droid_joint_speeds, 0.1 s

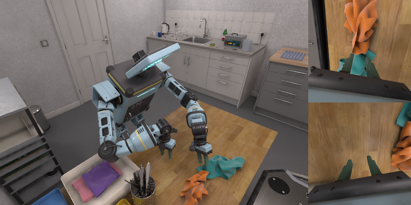R joints 91 35 -62 111 66 -105 -34, 488 -158 848, 9 0 -100, 98 18 9, 44. L joints 103 -4 -71 51 53 -76 -49, 676 -55 841, 35 -14 -93, -91 17 -37, 35. Torso joints 372. Base. Camera 930 -661 1651, -61 58 -54, 71 70 -4

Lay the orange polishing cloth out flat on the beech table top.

[0.00, 0.01, 0.00, 0.01, 0.00, 0.00, 0.00, 0.60, 0.00, -0.11, -0.02, -0.23, -0.03, 0.17, -0.18, 0.68, 0.000, 0.000, 0.000, 0.00]
